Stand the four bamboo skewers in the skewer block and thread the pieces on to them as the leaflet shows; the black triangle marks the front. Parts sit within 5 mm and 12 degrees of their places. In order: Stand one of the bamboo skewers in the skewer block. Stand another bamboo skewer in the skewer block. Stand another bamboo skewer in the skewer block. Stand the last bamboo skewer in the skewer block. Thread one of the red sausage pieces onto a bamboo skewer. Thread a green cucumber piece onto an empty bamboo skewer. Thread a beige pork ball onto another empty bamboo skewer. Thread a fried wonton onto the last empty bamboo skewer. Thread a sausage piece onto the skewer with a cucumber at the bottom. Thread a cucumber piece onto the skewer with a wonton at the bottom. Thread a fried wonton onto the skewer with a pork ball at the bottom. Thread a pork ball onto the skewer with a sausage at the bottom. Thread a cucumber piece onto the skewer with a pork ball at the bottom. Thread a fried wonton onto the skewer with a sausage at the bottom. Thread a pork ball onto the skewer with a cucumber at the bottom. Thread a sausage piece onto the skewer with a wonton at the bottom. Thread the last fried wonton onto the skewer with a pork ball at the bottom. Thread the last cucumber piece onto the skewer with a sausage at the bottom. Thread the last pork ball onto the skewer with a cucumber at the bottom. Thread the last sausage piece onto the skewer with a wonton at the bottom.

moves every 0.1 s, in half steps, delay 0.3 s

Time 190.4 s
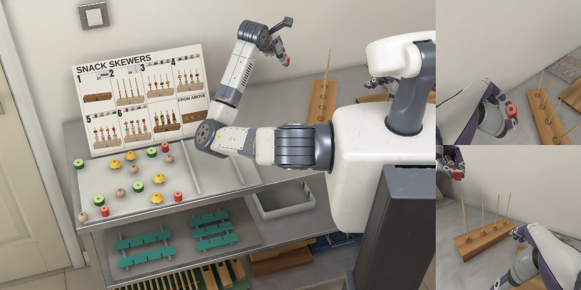C544 R624774594452588498470486594096t515488623i521606624m504606625r487607622l472604602e723731525 L552750615550587498497500400011t515472624i515437625m507456564r490458558l478459552e496762535

L568502530501510501500
L560502525500508500500
L548502519500506500500
L534502514501504499500
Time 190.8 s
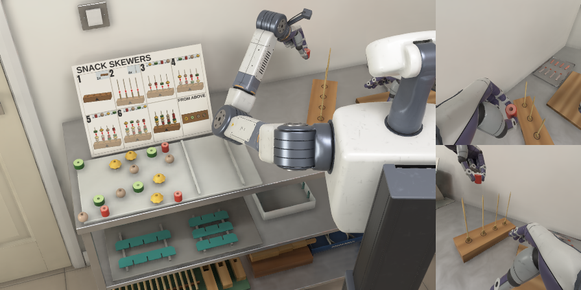C544 R624774594452588498470486594096t515488623i521606624m504606625r487607622l472604602e723731525 L569750624549587493485500401011t515472624i515437625m507456564r490458558l478459552e508759546

L521500510501504499500
L510500504
L504500501
hold
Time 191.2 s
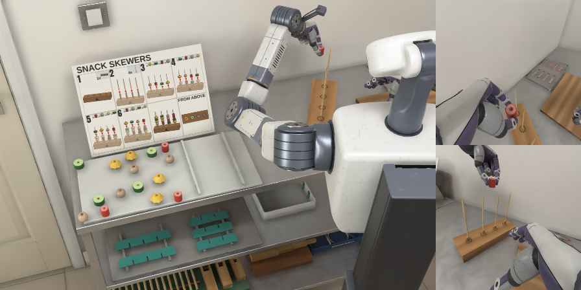C544 R624774594452588498470486594096t515488623i521606624m504606625r487607622l472604602e723731525 L580750628549587490480500402011t515472624i515437625m507456564r490458558l478459552e516756550

hold
L506500500
L513500498
L520500497
L523502497
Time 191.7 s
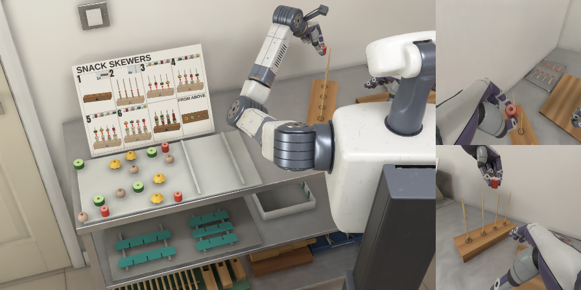C544 R624774594452588498470486594096t515488623i521606624m504606625r487607622l472604602e723731525 L582750629549587490479500402011t515472624i515437625m507456564r490458558l478459552e517756551

L523502497
L518502498
L513504498
L504506499
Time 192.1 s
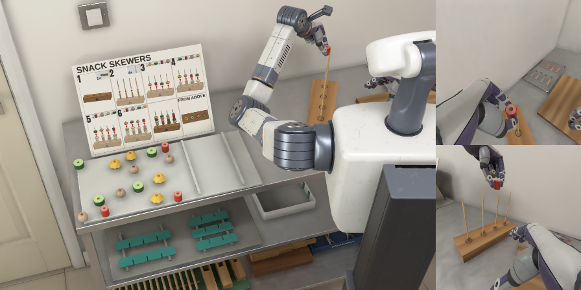C544 R624774594452588498470486594096t515488623i521606624m504606625r487607622l472604602e723731525 L586750628549587490479500402011t515472624i515437625m507456564r490458558l478459552e520756552

L501508499
L500510500
L500514500
L500516500
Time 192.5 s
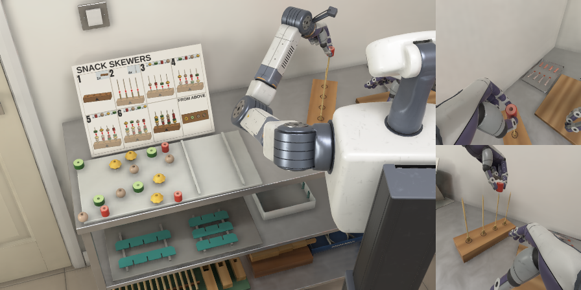C544 R624774594452588498470486594096t515488623i521606624m504606625r487607622l472604602e723731525 L588751628549587490479500402011t515472624i515437625m507456564r490458558l478459552e521757552

L500514500
L500512500
L500512500
L500512500
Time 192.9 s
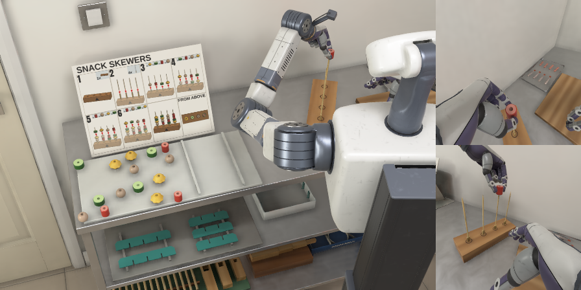C544 R624774594452588498470486594096t515488623i521606624m504606625r487607622l472604602e723731525 L588754628549587490479500402011t515472624i515437625m507456564r490458558l478459552e521758551

hold
L500502500
hold
hold
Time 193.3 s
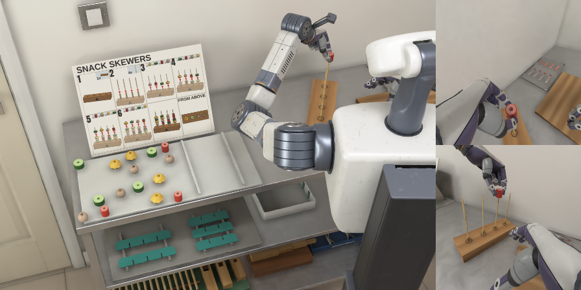C544 R624774594452588498470486594096t515488623i521606624m504606625r487607622l472604602e723731525 L588757628549587490479500402011t515472624i515437625m507456564r490458558l478459552e520760550

L500504500
L500508500
L500512500
L499516499
L500518497
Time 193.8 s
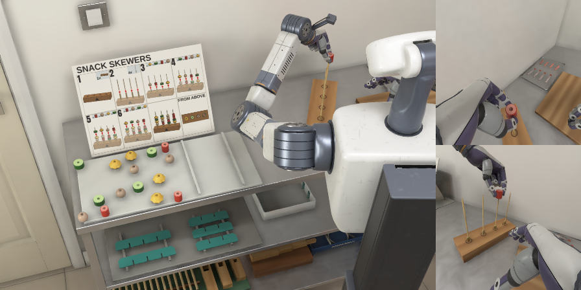C544 R624774594452588498470486594096t515488623i521606624m504606625r487607622l472604602e723731525 L588757628549587490479500402011t515472624i515437625m507456564r490458558l478459552e520760550

L501520499
L503520500
L501516501
L500512500
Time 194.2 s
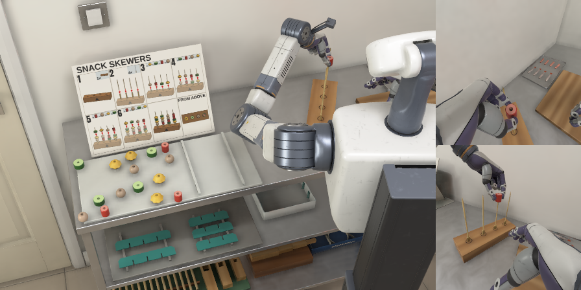C544 R624774594452588498470486594096t515488623i521606624m504606625r487607622l472604602e723731525 L588761627549587490479500402011t515472624i515437625m507456564r490458558l478459552e520762548

L500510500
hold
hold
hold
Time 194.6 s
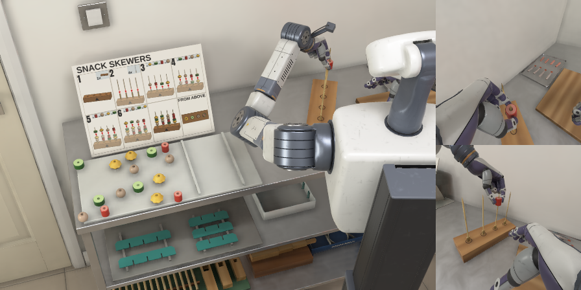C544 R624774594452588498470486594096t515488623i521606624m504606625r487607622l472604602e723731525 L589764627549587490479500402011t515472624i515437625m507456564r490458558l478459552e520763547

hold
L499506499
L497512500
L499520501
L499526501
L500532500
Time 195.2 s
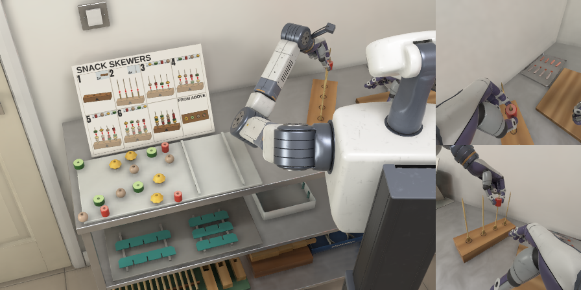C544 R624774594452588498470486594096t515488623i521606624m504606625r487607622l472604602e723731525 L589765627549587490479500402010t515472624i515437625m507456564r490458558l478459552e520764547

L500534500
L500536500t501494499i502509497
L500536500
L500536500
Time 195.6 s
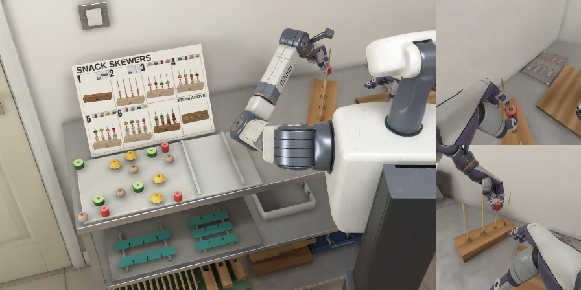C544 R624774594452588498470486594096t515488623i521606624m504606625r487607622l472604602e723731525 L588770628549587490479500402010t515472624i515437625m507456564r490458558l478459552e520766545

L500538500i500507498
L500536503
L499538501
L500536500
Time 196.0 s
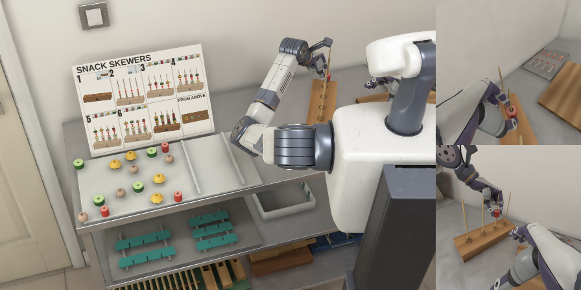C544 R624774594452588498470486594096t515488623i521606624m504606625r487607622l472604602e723731525 L588778628549587489479500402011t515473624i516439625m507456564r490458558l478459552e520769543

L500530500
L500522500t500491498
L499514499
L499506499
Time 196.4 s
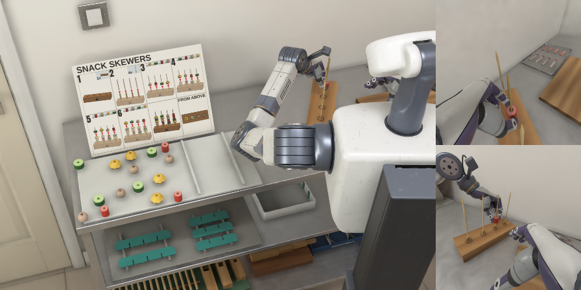C544 R624774594452588498470486594096t515488623i521606624m504606625r487607622l472604602e723731525 L588786628549587489479500402011t515473624i515438625m507456564r490458558l478459552e520772541

hold
Lt501492498
hold
Lt501494499i501505499
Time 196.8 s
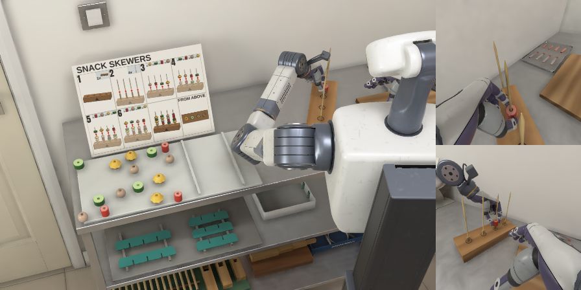C544 R624774594452588498470486594096t515488623i521606624m504606625r487607622l472604602e723731525 L588790628549587490479500402011t515473624i515438625m507456564r490458558l478459552e521773540

Lt500498500i500502500
Lt500501500i500499500
Lt500503500i500497500
Lt500505500i500495500
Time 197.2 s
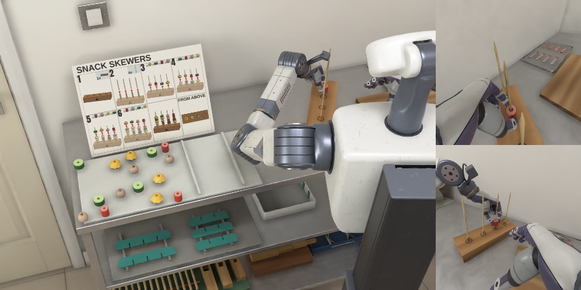C544 R624774594452588498470486594096t515488623i521606624m504606625r487607622l472604602e723731525 L588790628549587490479500402011t515473624i515438625m507456564r490458558l478459552e520773539

Lt500507500i500491500m500502503r500500502l500502502
Lt500504500i500493500m500502504l501503503
Lt500501500m500501507r500501506l500501505
Lm500500506l500500504
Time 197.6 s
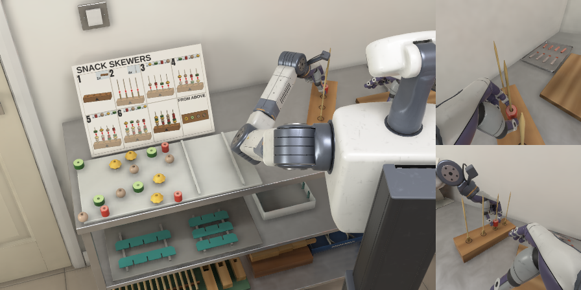C544 R624774594452588498470486594096t515488623i521606624m504606625r487607622l472604602e723731525 L588790628549587490479500402016t515476624i515435625m507456564r490458558l478459552e520773540

Lm500499505r500501505
Ll500500502
hold
hold
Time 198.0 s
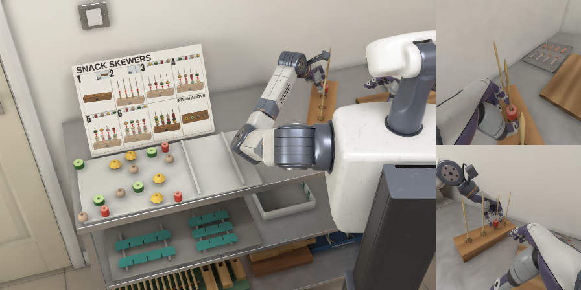C544 R624774594452588498470486594096t515488623i521606624m504606625r487607622l472604602e723731525 L588790628549587490479500402022t515479625i515428625m507457571r490459563l478461557e520773540

L493500502m500500501l501500501
L484500504
L475496506
L468494507
L461490509
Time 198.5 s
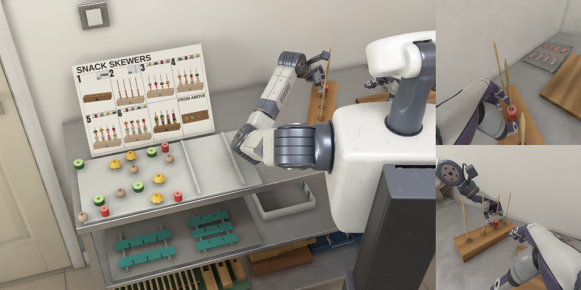C544 R624774594452588498470486594096t515488623i521606624m504606625r487607622l472604602e723731525 L588790628549587490479500402022t515479625i515427625m507457574r490460566l479461559e520773539

L456488510
L461486509
L468486507
L475488506
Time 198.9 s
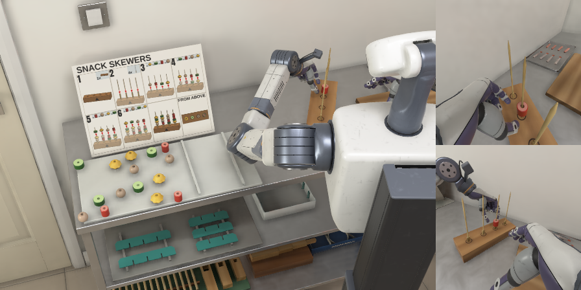C544 R624774594452588498470486594096t515488623i521606624m504606625r487607622l472604602e723731525 L581788629549587490479500402022t515479625i515427625m507457574r490460566l479461559e517772539

L482490504
hold
hold
hold
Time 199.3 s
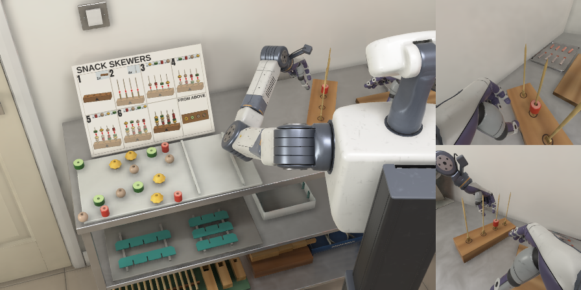C544 R624774594452588498470486594096t515488623i521606624m504606625r487607622l472604602e723731525 L573785631549587490479500402022t515479625i515427625m507457574r490460566l479461559e514770540

hold
hold
L501502501
hold
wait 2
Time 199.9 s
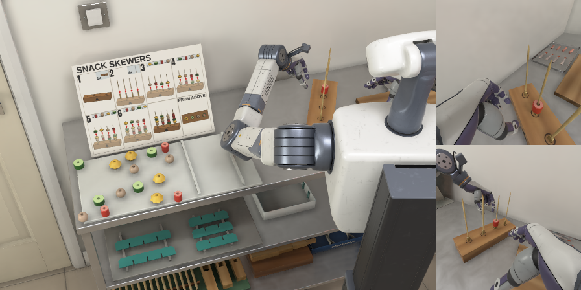C544 R624774594452588498470486594096t515488623i521606624m504606625r487607622l472604602e723731525 L572785631549587490479500402022t515479625i515427625m507457574r490460566l479461559e513770540

L494496497500498500500t500504500i499496500
L486494495
L477490492500498500500i500497500
L469486489500496500500
L459484485500494500500
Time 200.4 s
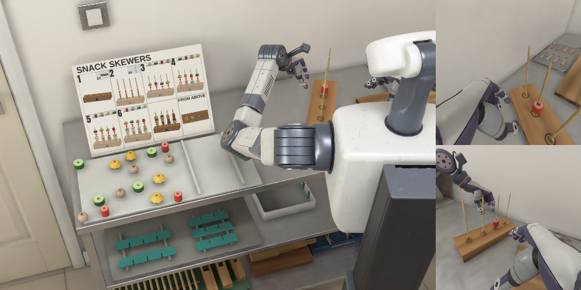C544 R624774594452588498470486594096t515488623i521606624m504606625r487607622l472604602e723731525 L572785631549587490479500402024t515480625i515426626m507457574r490460566l479461559e513770540

L449482478500492500500
L439478474500492500500
L430480471500490500500
L426480464500486500500
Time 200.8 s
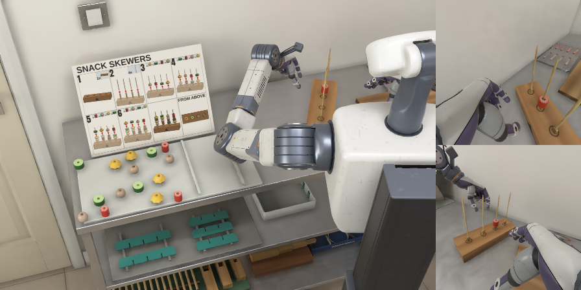C544 R624774594452588498470486594096t515488623i521606624m504606625r487607622l472604602e723731525 L564782628549587492483501401027t515483625i515424626m507457574r490460566l479461560e508770537

L426484456497484500500
L427484449499482499500
L431486444500482500500
L433488440500482500500
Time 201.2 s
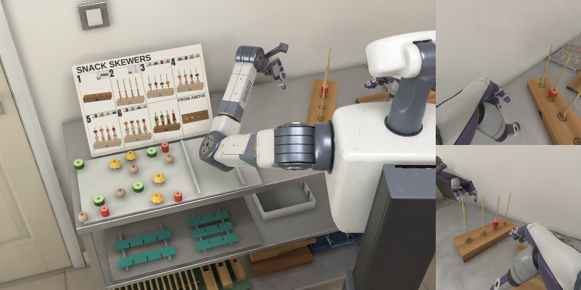C544 R624774594452588498470486594096t515488623i521606624m504606625r487607622l472604602e723731525 L549777621549587497492501400027t515483625i515424626m507457574r490460566l479461560e498770529

L436488437500480500500
L434488436499480499500
L434488436497480500500
L436490437499478501500
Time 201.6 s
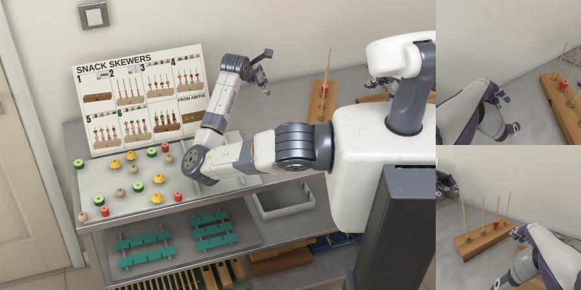C544 R624774594452588498470486594096t515488623i521606624m504606625r487607622l472604602e723731525 L534774609550587504507501400027t515483625i515424626m507457574r490460566l479461560e486770515

L436492440500478500500
L430494446500480500500
L426498450497480500500
L422500454497480500500
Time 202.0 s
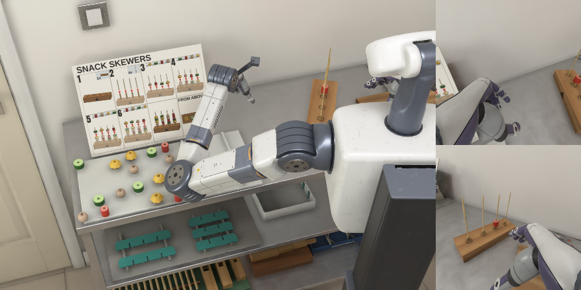C544 R624774594452588498470486594096t515488623i521606624m504606625r487607622l472604602e723731525 L520772596548587512523501403027t515483625i515424626m507457574r490460566l479461560e476768498

L420502459500482500500
L422504460500482500500
L423504459500480500500
L422504460499480501500
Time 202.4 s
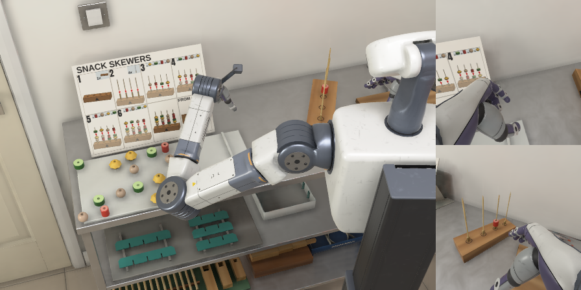C544 R624774594452588498470486594096t515488623i521606624m504606625r487607622l472604602e723731525 L503771585546587519538500407027t515483625i515424626m507457574r490460566l479461560e472766482

L417506461499480501500
L418508464500480500500
L416508463500480500500
L416506466499480501500
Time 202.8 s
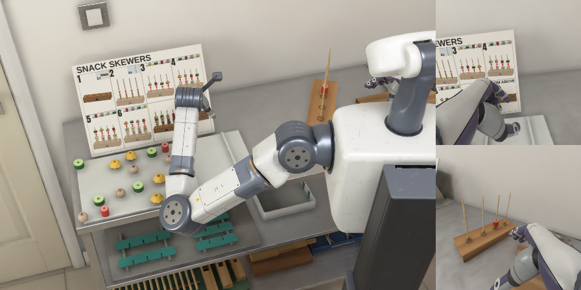C544 R624774593452588498470486594096t515488623i521606624m504606625r487607622l472604602e723731525 L486772577543587526551500414027t515483625i515424626m507457574r490460566l479461560e475769470

L416504469499482501500
L416504471500482500500
L416506474500482500500
L415508476500482500500
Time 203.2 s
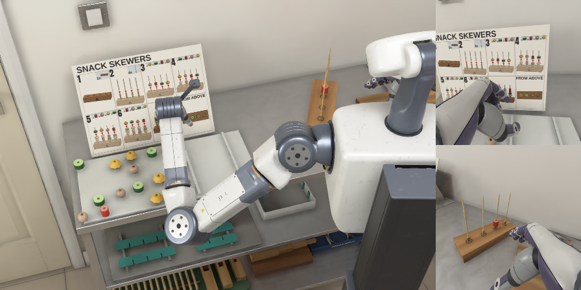C544 R624774593452588498470486594096t515488623i521606624m504606625r487607622l472604602e723731525 L467773569539587532563500422027t515483625i515424626m507457574r490460566l479461560e478771463

L416508477500482500500
L413508480499482501500
L412508481499484501500
L411512483500484500500
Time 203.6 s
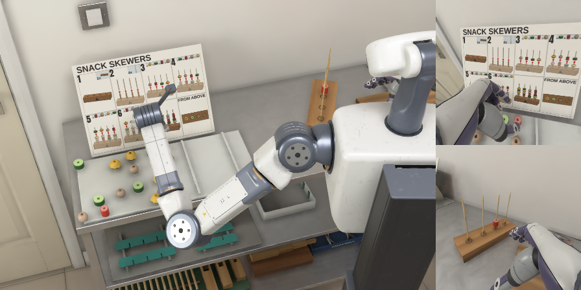C544 R624774594452588498470486594096t515488623i521606624m504606625r487607622l472604602e723731525 L449774563535586537573500431027t515483625i515424626m507457574r490460566l479461560e479772461

L412518481500482500500e489486506
L411518483499482501500
L412518484499484501500
L412518484500486503500
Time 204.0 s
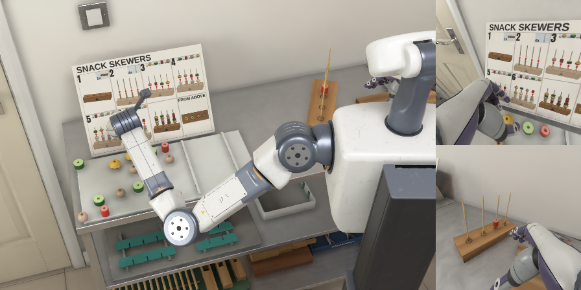C544 R624774594452588498470486594096t515488623i521606624m504606625r487607622l472604602e723731525 L429777559530586540581499441027t515483625i515424626m507457574r490460566l479461560e477770462

L415520484501486501500
L418522481500486500500
L425524480499488501500
L428526480500488503500
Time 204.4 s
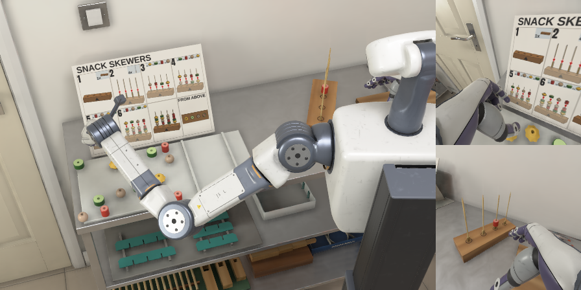C544 R624774594452588498470486594096t515488623i521606624m504606625r487607622l472604602e723731525 L410781556525587543587499450027t515483625i515424626m507457574r490460566l479461560e474766465

L430532480500490500500
L440538484500492500500
L455540486
L470538490
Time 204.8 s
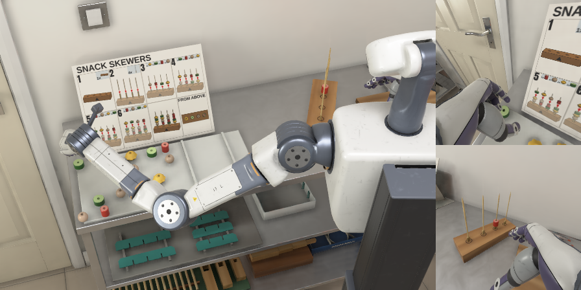C544 R624774594452588498470486594096t515488623i521606624m504606625r487607622l472604602e723731525 L393786551522587545591499458027t515483625i515424626m507457574r490460566l479461560e470763470

L480532495
L489524497499498501500
L493518499
L497510500
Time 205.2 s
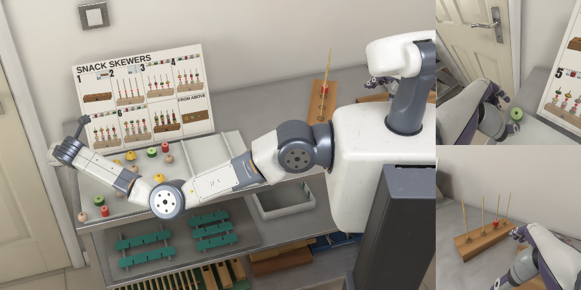C544 R624774594452588498470486594096t515488623i521606624m504606625r487607622l472604602e723731525 L384795549521587546592499460027t515483625i515424626m507457574r490460566l479461560e468760475

L500504500
hold
hold
L500504503
